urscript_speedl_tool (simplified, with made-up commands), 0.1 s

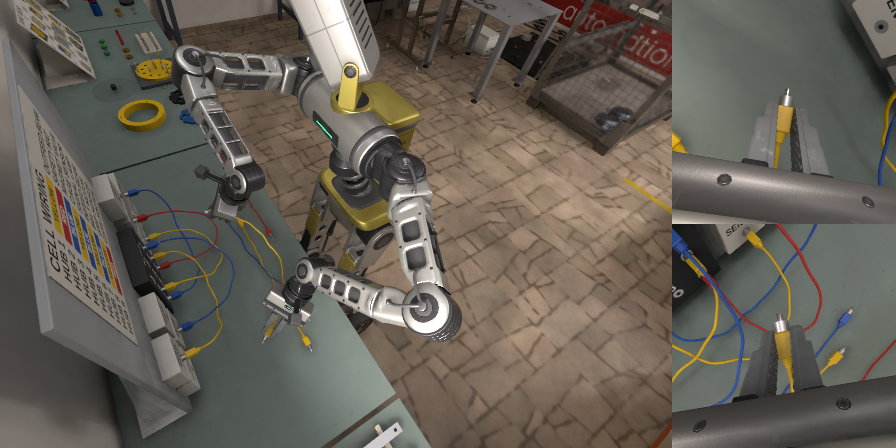R -270 732 566, -57 80 16, 3 -17 98, 13. L -95 844 287, -47 78 -40, -87 -33 38, 13. Base. Camera 1743, 7 80 60, 100 -8 0

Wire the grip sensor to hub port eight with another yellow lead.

right: speedl(in_tool([0.114, -0.134, -0.028, 0.26, 0.11, -0.72]), a=5)
right: rq_move(254)
left: speedl(in_tool([0.073, 0.052, 0.081, -0.56, -0.18, 0.41]), a=5)
left: rq_move(254)
set_base([0.000, 0.000, 0.00])
